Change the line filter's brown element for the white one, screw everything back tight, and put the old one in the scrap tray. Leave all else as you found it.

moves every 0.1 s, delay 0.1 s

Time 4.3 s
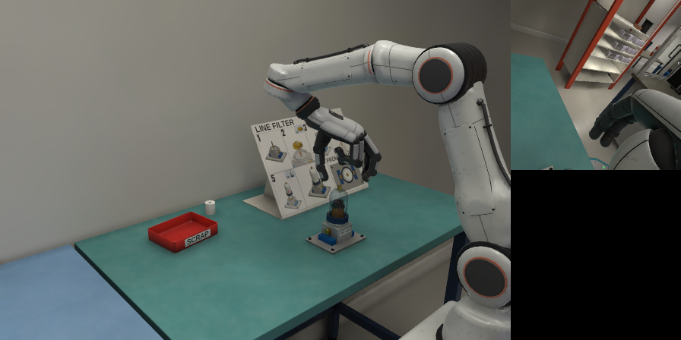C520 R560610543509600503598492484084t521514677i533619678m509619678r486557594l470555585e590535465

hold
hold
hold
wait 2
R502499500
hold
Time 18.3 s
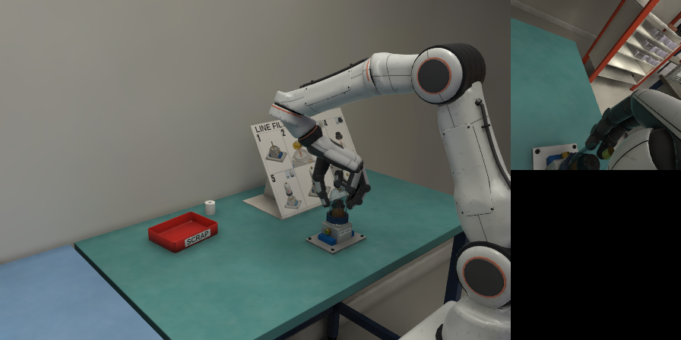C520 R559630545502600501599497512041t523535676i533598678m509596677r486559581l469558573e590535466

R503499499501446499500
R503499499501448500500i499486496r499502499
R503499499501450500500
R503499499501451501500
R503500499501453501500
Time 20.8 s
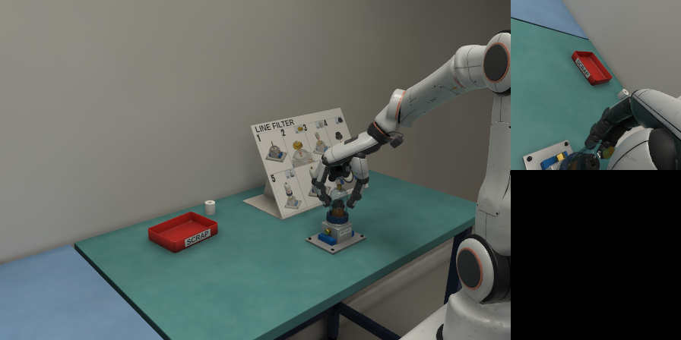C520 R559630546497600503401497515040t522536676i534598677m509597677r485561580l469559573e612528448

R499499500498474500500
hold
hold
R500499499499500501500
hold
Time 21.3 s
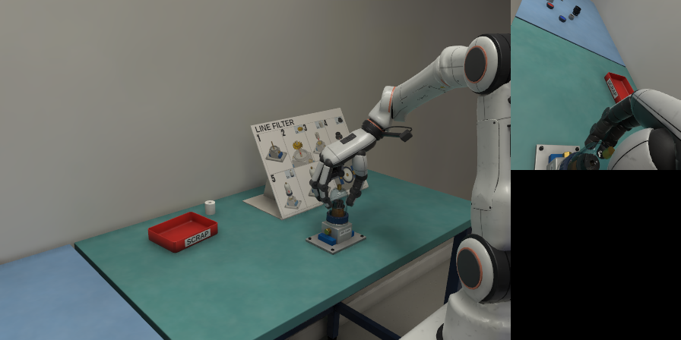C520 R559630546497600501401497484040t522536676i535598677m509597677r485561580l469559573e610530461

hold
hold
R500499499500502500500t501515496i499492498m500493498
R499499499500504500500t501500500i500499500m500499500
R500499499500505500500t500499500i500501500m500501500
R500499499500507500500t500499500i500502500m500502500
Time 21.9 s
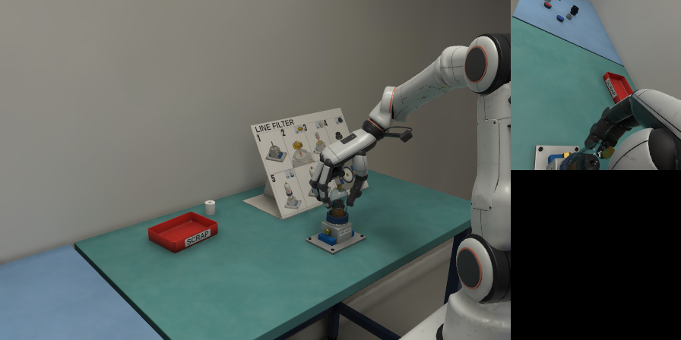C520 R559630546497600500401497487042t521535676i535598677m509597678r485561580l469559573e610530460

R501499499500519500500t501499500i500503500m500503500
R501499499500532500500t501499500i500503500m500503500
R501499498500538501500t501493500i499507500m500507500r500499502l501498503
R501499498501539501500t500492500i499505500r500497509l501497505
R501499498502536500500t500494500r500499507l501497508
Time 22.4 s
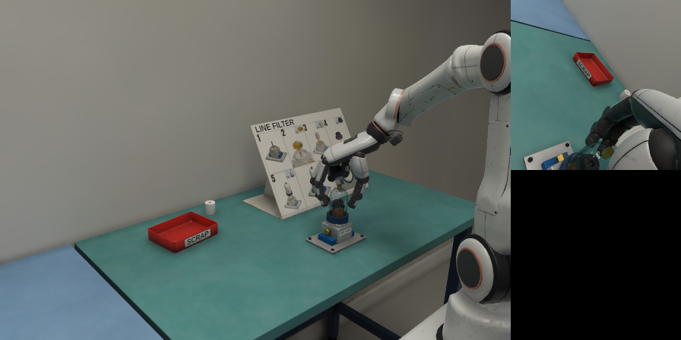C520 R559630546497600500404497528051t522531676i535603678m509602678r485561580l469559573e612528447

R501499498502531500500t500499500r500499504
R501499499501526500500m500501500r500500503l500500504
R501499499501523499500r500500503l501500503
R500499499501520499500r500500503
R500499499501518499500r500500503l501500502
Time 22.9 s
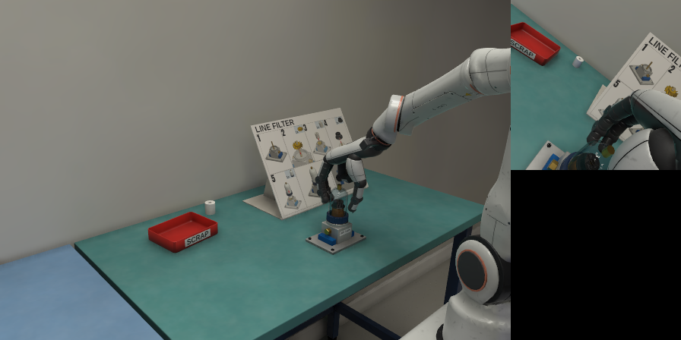C520 R560630546497600502434497575059t521526676i534606678m509607678r486558589l469556582e616528432

R500499500501516499500l500500502
R500499500501515500500r500499502
R500499499501514500500r500499502
R500500499501515499500
R500500500500516499500l501500500
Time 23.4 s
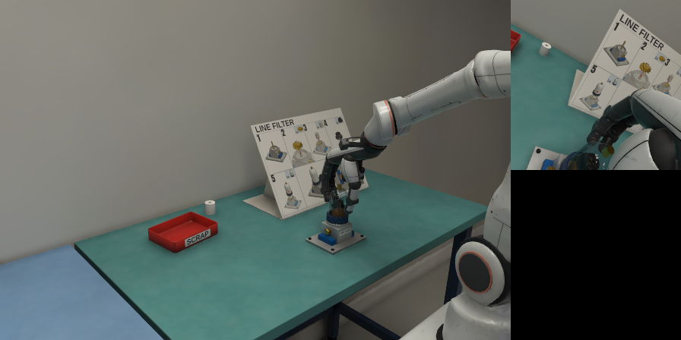C520 R560630545498600503460496591059t521526676i534606678m509607678r486558593l469556585e619528428

R500500500500517499500
R500499499500519499500
R500499499500522499500
R500500500500527499500
R500500500500532499500
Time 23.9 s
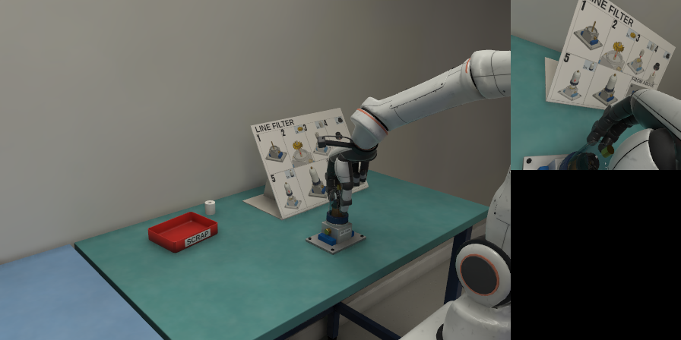C520 R559629545499600503493496600059t521526676i534606678m509607678r486557594l470556585e620528430

R500500500500538499500
R499500500500543499500
R499501500499547499500
R499501499498549499500
R499501499498550499500
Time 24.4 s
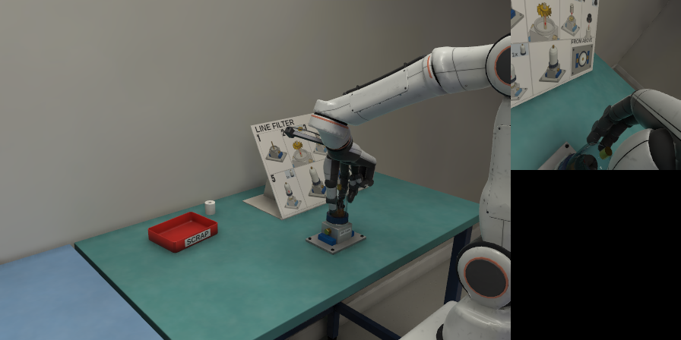C520 R559629545501600505563496578059t521526676i534606678m509607678r486557594l470556585e609528444

R498501500498553499500
R498502500498556499500
R499502500497556500500
R499502500497556501500
R499501500498557501500
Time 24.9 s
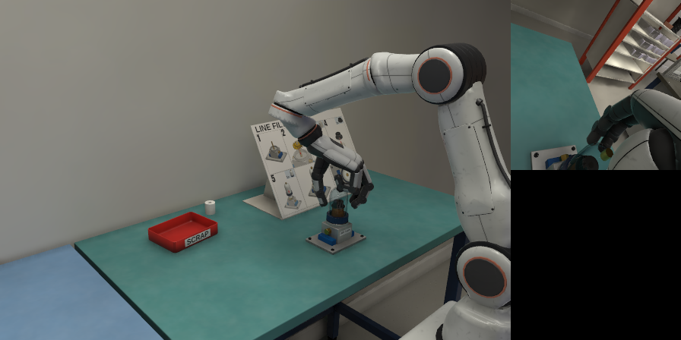C520 R559629545503600502599497489059t521526676i534606678m509607678r486557594l470556585e589536468

R500501500498557501500
R500501500498557502500
R501501501498556502500
R501500500499551502500
R501499500499545502500
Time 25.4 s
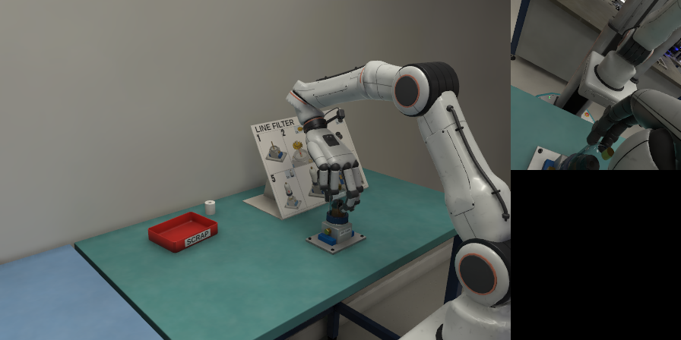C520 R559630545503600498538497408059t521526676i534606678m509607678r486557594l470556585e588546486

R500498499500541503500
R500498500500532503500
R500497500500517503500
R500498500
hold
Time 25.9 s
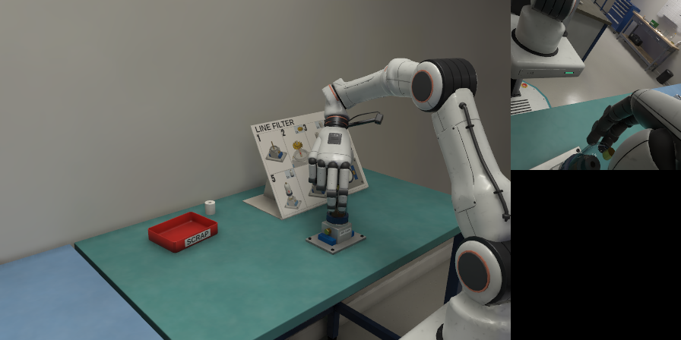C520 R559630546501600497475497403059t522526676i534606678m509607678r486557594l470556585e596543487

R500499499500500501500
hold
hold
R501499499500499500500t500504500i500497500m500496500
R501499499501497500500t500509500i500491500m500491500
Rt500511500i500489500m500489500
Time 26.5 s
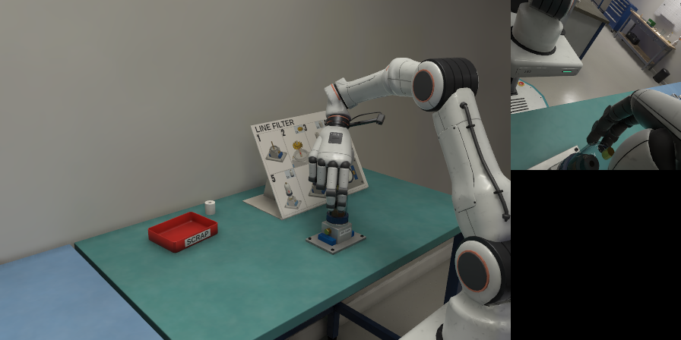C520 R559630546500600497475497403058t522527676i534606678m509606678r486557594l470556585e597543487

R500499499500497500500t500507499i499498500m500497499r500500499l500500499
R501500499500492500500t501517497i499494499m500494498r500500496l500500496
R501500499500485500500t502528492i498488497m499490496l501500496
R500499498500473500500t502529492i499486497m499488496r500500496l501501496
R500499497500462500500t502531491i498484496m500486496r500500496l501501496
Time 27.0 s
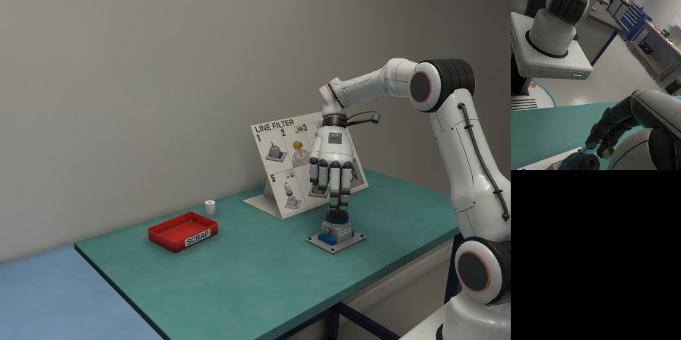C520 R559630546499600498489498401042t522535676i533599678m509598677r486557590l470556582e595544487

R500500497500454499500r500501496
R500500497500449498500r500501496l501501497
R500500497500446498500r500501496l500501497
R501500497501445498500
R502500497501445498500r500501496l500501497
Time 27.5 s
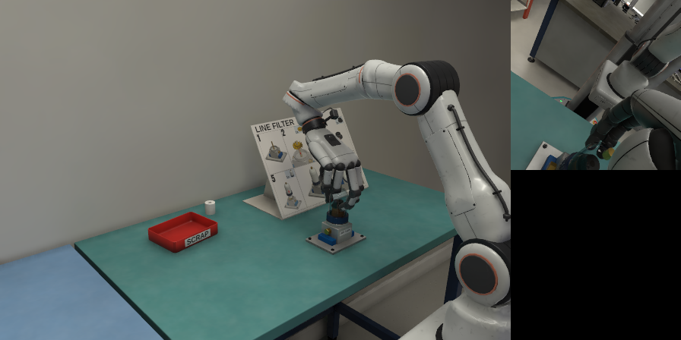C520 R558630546501600498568498427041t521535676i533598678m509597677r486558585l470558576e586544482

R502500497501444498500
R502500497501445499500
R503500498501444499500r499502498l500501498
R503500498501446499500
R503500499501447499500
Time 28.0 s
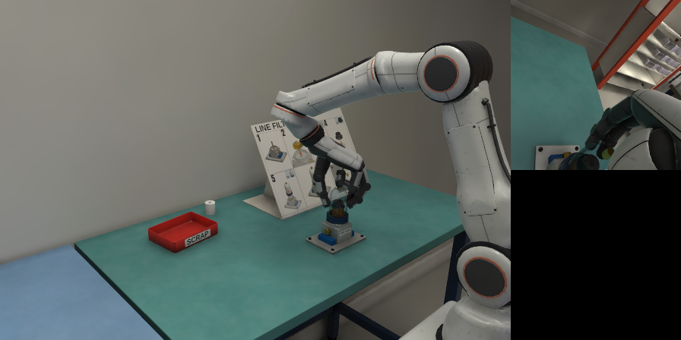C520 R559629545502600501597498522041t522535676i533597678m509596677r486559581l469559573e593533461

R504500499501449500500
R504500499501449500500
R503500499502450500500
R503500499502453501500
R503500500501460501500
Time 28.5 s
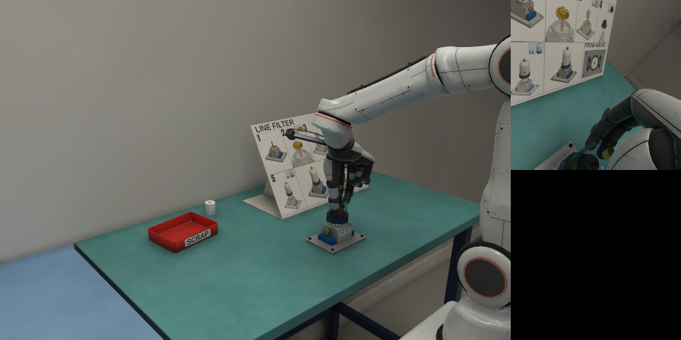C520 R559629545502600503537497593041t522535676i533598678m509596677r486560580l469560572e614528439

R503500500501468501500
R502500500501474501500
R502500500501479501500
R502500500501481501500
R502500500501483501500
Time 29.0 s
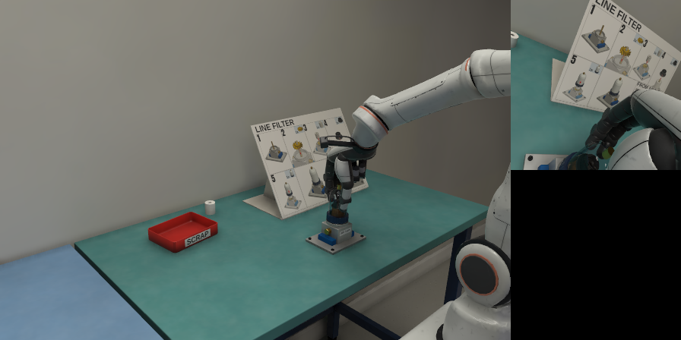C520 R559629545500600503478497598040t522536676i534598678m509597677r486560580l469560572e620528429

R502500500501485501500
R502500500500486501500
R502500500500486501500
R501500500500485501500
R501500500500484501500
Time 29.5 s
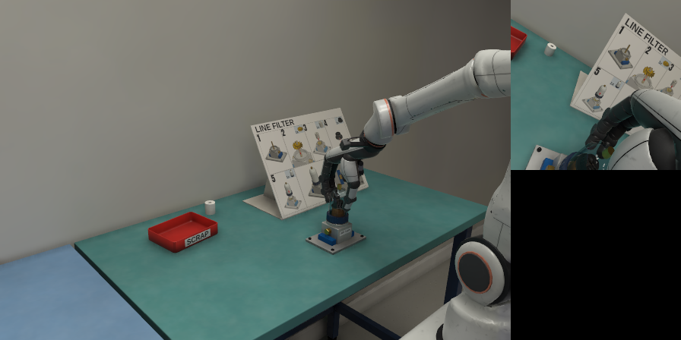C520 R559629545499600504451496587040t522536676i534598678m509597677r486560580l469560572e618528428

R501500501500483501500t500530491i498484496r500501499
R501500501500481501500
R501500501500479501500
R501500501499476501500
R500500501499472501500
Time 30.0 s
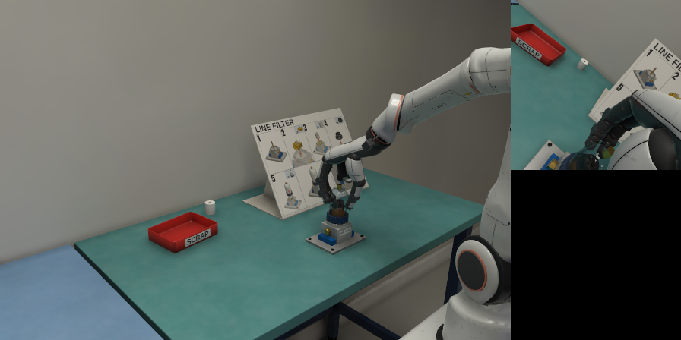C520 R559629546498600504424496565040t521536676i534598678m509597677r486561579l469560572e615528433

R500500501500468501500
R500500501500463501500
R500500501499462500500
R500500501498464500500t503529492
R500500501498474500500
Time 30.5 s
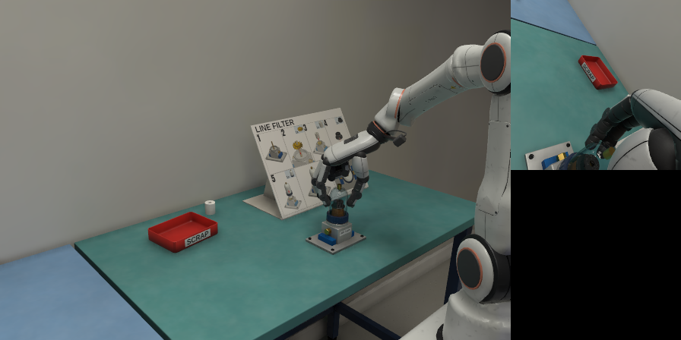C520 R559629546497600503400497508040t520536676i534598678m509597678r486561579l469560572e612529452

R500500501498488500500
hold
hold
R500499500500502501500t501522495i499489498m499491497
R500499499500504501500t500507498i500496499m500497499
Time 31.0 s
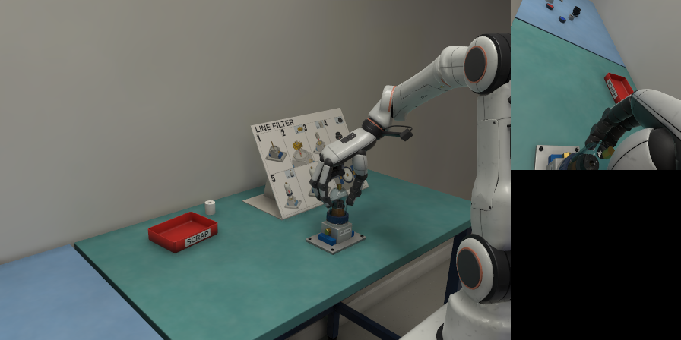C520 R559629546497600500401497484041t521536676i534598678m509597678r486561579l469560572e610530461

R500499499500505500500t500499500i500501500m500501500
R500500500500507500500t501499500i499502500
R500500500500518500500t501499500i499502500m500502500
R501500499500531500500t501499500i500502500m500502500
R501499498501537500500t501495500i500505500m500506500r500499502l500499502
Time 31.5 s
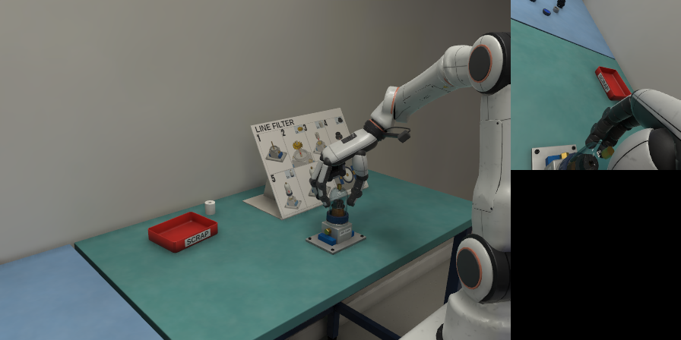C520 R559630546497600500400497501045t521533676i534601678m509599678r486561579l469560572e611529456

R501498497501539501500t501492500i500506500m500507500
R501498498501535501500t500494500r500497509l501497507
R501499498501531500500r500498506l501498504
R501499499502527499500r500496506l501498508
R500499499502523499500r500498505
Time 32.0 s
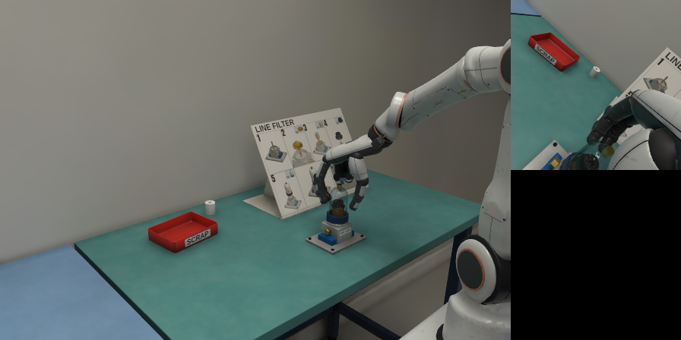C520 R560630546497600501421497562060t521526676i534607678m509606678r486558586l469557578e614528436

R500499499501520500500t500501500l501499506
R500499499501518500500
R500499499501516499500r500501502
R500499499501515499500r500501502
R500500500501514499500
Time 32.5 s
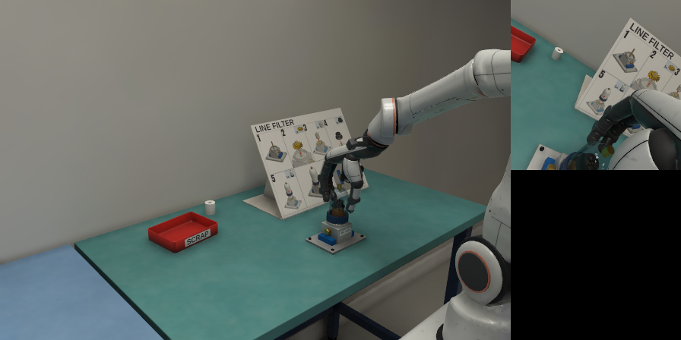C520 R560629545498600503450496586059t521526676i534607678m509607678r486556592l470555584e618528428

R500500499500515500500
R500499499500516500500
R500499500500517499500
R500500500500519499500
R500500500500522499500
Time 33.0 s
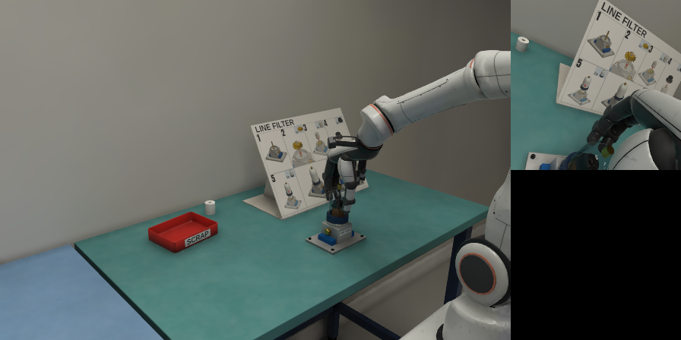C520 R559629545498600503477496597059t521526676i534607678m509607678r486557593l470555585e620529428

R500500499500527499500
R500499500500533499500
R500500500500538499500
R499500500500543499500
R499501499499546498500
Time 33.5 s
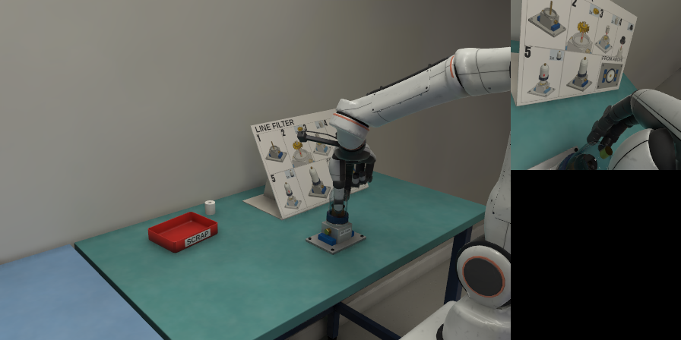C520 R559629545499600504533496594059t521527676i534607678m509607678r486557593l470555585e616528436

R499501499498549499500
R498501499498551499500
R499501500498553499500
R498502500497556500500
R499502500497557500500
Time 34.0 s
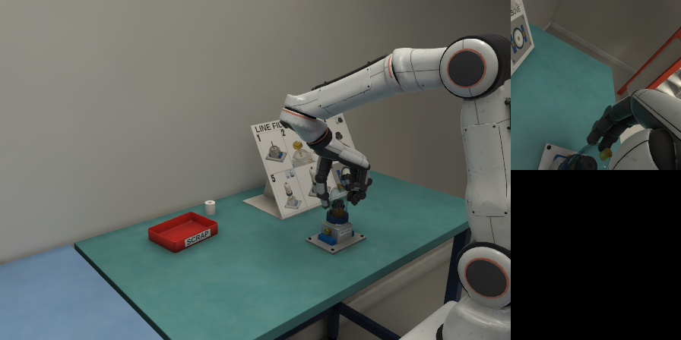C520 R559629545502600504595497531059t521527676i534607678m509607678r486557593l470555585e596531458

R499502500497556500500
R499501500498556501500
R500501500498557501500
R500501500498557502500
R500500501499554502500
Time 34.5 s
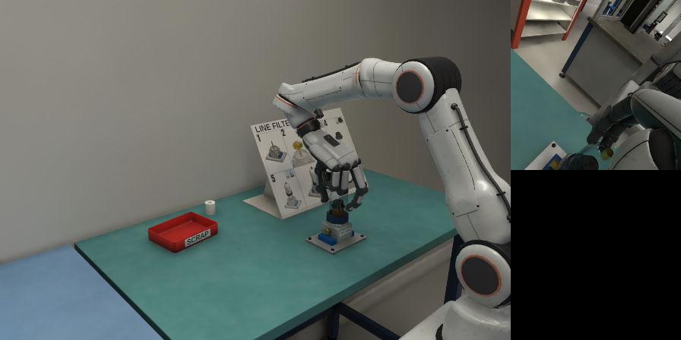C520 R559629545503600500572497431059t521527676i534607678m509607678r486557593l470555585e586543481

R501499500499551502500
R501499500499546502500
R501498500499540503500
R500498500500532503500
R500498499500517503500
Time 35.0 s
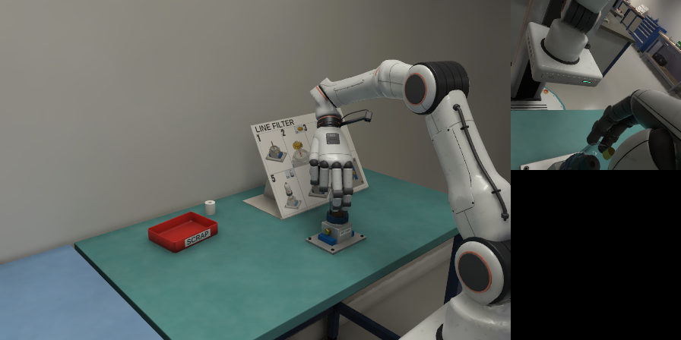C520 R559630546502600497490497401059t521527676i534607678m509607678r486557593l470555585e594545488

R500498499500505503500
hold
hold
R500499499501499500500t500503500i500496500m500496500
R500500499501498500500t500509500i500491500m500491500
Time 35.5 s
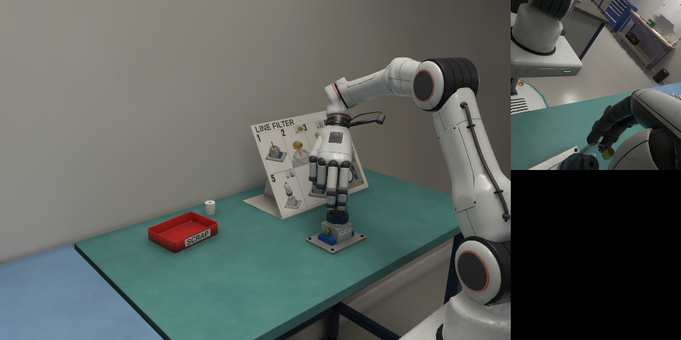C520 R559629546499600497475497403059t521527676i534607678m509607678r486557593l470555585e597543487

R500500499500497500500t500502500i500497500m500497500
R501499499500496500500t501508499i500497499m500497499r500501499l500500499
R500499499500492500500t501518496i499493498m500493497r500501496l501500496
R500499499500485500500t502530493i498486497m499486496r500500496
R500499498500473500500t502530492i498486497m499487496r500500496l501501496
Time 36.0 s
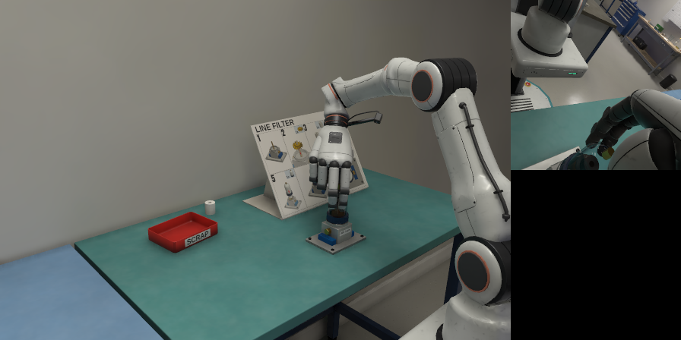C520 R559630546499600498483498402044t522534676i534600677m509599677r486557592l470555583e596544487

R500499497500462500500i499486497r500500496l501501496
R500500497500454499500t502530491i499485497m500487496r500500496
R499500497500450498500r500501496l500501497
R500500497501446498500r500501496l500501497
R501500497501445498500
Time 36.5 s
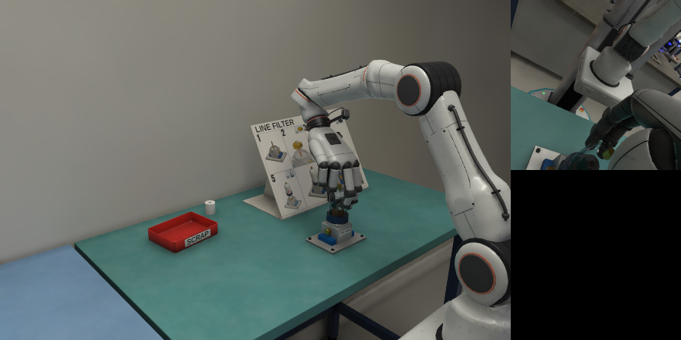C520 R558629546500600498551498414041t521535676i534598677m508597677r486557585l470557577e588545485

R502500497500445498500r499501496l500501497
R502500497500444498500
R503500497501444499500
R503500497501444499500t503531491m500489497r500502499l500501499
R503500498501446499500
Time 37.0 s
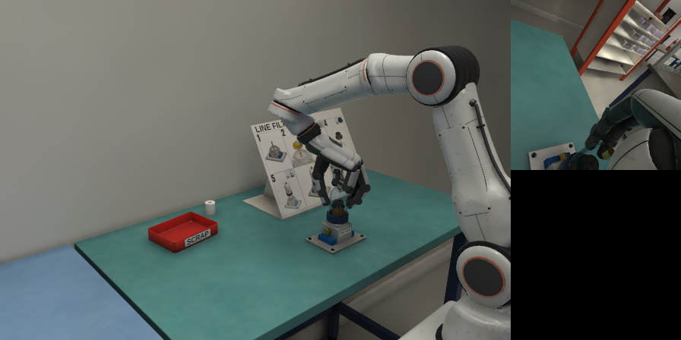C520 R558629545502600500600498502041t521535676i534597677m508596676r486559580l469558573e590535466

R504500499501447499500
R504500499501448500500r499502499
R504500499501450500500
R504501500501451500500
R503501500501453501500
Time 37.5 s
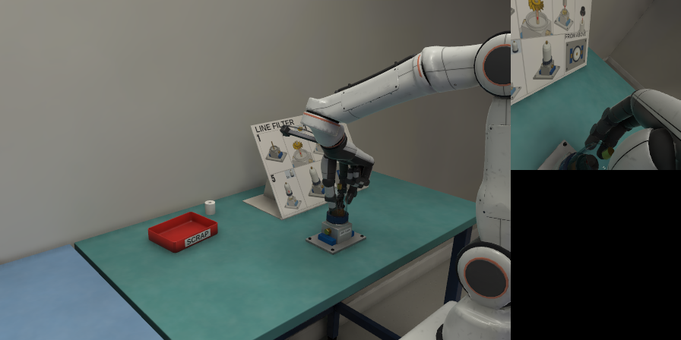C520 R559629545502600502554497584041t522535676i534598677m509596677r485561580l469559573e610528443

R503501500501459501500
R503501499502467501500
R503501500501474501500
R502501500501478501500
R502501500501481501500
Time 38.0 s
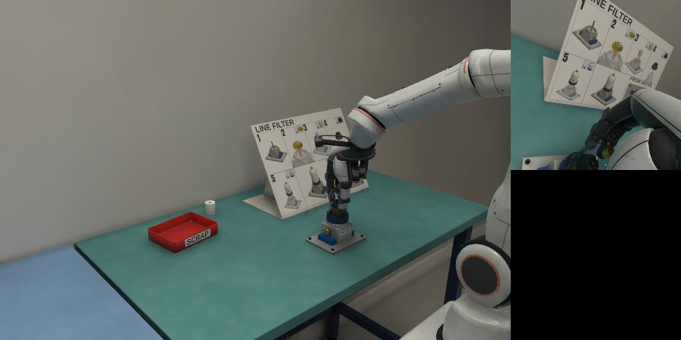C520 R559629545500600503486497599041t523536676i534598678m509597677r485561579l469559573e620528429

R502501500500483501500
R502501501500485501500
R501501501500486501500
R501501500500485501500
R501501500500485501500
